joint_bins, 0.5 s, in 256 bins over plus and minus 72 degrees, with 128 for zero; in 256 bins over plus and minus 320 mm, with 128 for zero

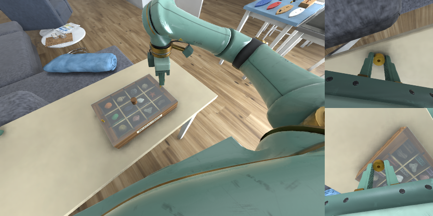R joints 86 36 -64 111 135 -140 -127, 487 -155 901, 1 0 -100, -95 32 -1, 25. L joints 96 60 -91 59 -119 97 133, 569 533 812, 0 0 -100, -28 -96 0, 25. Torso joints 214. Base. Camera 184 -27 1230, 46 -20 -86, -40 -92 0

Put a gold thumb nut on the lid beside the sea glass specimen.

128 128 128 128 128 128 128 0 135 130 127 131 125 136 125 1 128 128 128 128
